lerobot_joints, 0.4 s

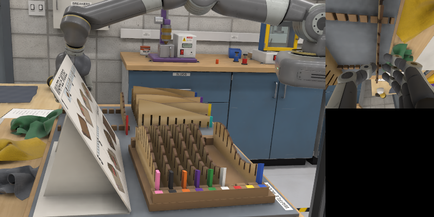R joints -13 75 19 37 -66 79 -11, 849 161 102, 24 -31 -92, 91 40 10, 16, tips 0 -21 176, 30 19 178, 0 18 178, -30 18 178. Torso joints 863. Base. Camera 275 1353 428, 19 -94 -27, -98 -21 5
{"j1.pos": -13.0, "j2.pos": 74.8, "j3.pos": 18.8, "j4.pos": 36.7, "j5.pos": -66.3, "j6.pos": 79.5, "j7.pos": -11.3, "grip.pos": 10, "thumb_x.pos": 0.0, "thumb_y.pos": -20.6, "thumb_z.pos": 175.7, "index_x.pos": 30.3, "index_y.pos": 18.6, "index_z.pos": 178.2, "middle_x.pos": 0.0, "middle_y.pos": 18.3, "middle_z.pos": 178.0, "ring_x.pos": -30.3, "ring_y.pos": 18.3, "ring_z.pos": 178.0, "t1.pos": 862.6, "forward.pos": 0.0, "left.pos": 0.0, "turn_left.pos": 0.0}

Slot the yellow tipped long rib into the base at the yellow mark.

{"j1.pos": -13.5, "j2.pos": 76.4, "j3.pos": 18.5, "j4.pos": 34.4, "j5.pos": -66.2, "j6.pos": 80.9, "j7.pos": -12.9, "grip.pos": 10, "thumb_x.pos": 0.0, "thumb_y.pos": -20.8, "thumb_z.pos": 175.6, "index_x.pos": 30.3, "index_y.pos": 18.8, "index_z.pos": 178.2, "middle_x.pos": 0.0, "middle_y.pos": 18.4, "middle_z.pos": 177.9, "ring_x.pos": -30.3, "ring_y.pos": 18.4, "ring_z.pos": 177.9, "t1.pos": 862.5, "forward.pos": 0.0, "left.pos": 0.0, "turn_left.pos": 0.0}
